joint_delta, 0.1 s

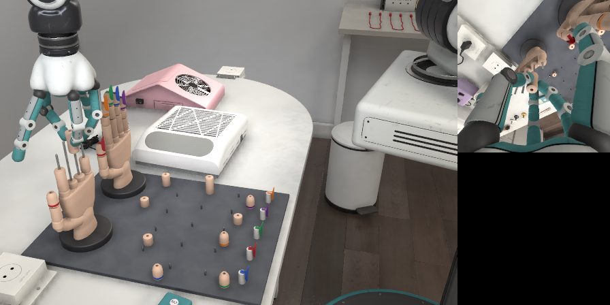R joints -38 47 68 1 62 -151, 592 425 220, 2 4 -100, -99 -16 -3, 11, tips 0 -13 145, 89 -29 144, 7 10 146, -9 12 146, -94 -30 143. Torso joints 683. Camera -13 907 598, 44 -74 -50, -86 -51 -1

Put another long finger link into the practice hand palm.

R501512516505467495498t500526480i500500501m488479484r513475480l500500500
